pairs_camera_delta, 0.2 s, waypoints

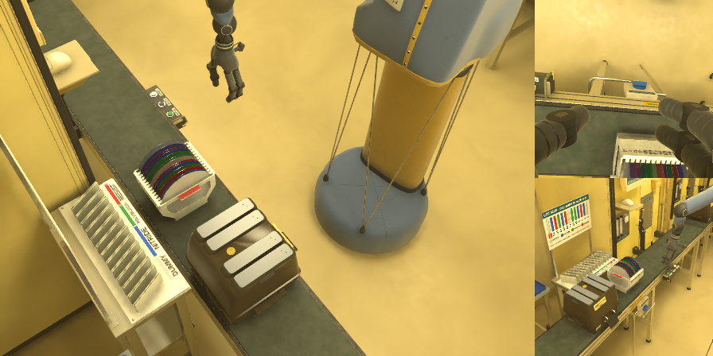R -150 -310 2038, -6 66 75, 65 59 -47, 70, tips 0 -47 177, 15 45 178, -15 45 178. Base. Camera 1811, 2 -55 -84

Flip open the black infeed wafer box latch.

position x=+22 y=+39 z=-11 rotation rx=-7.5 ry=-7.8 rz=+0.2 grip=+1 thumb thumb_x=+0 thumb_y=+0 thumb_z=+0 index index_x=+0 index_y=+0 index_z=+0 middle middle_x=+0 middle_y=+0 middle_z=+0 | base forward=+0 left=+0 turn_left=+0.0
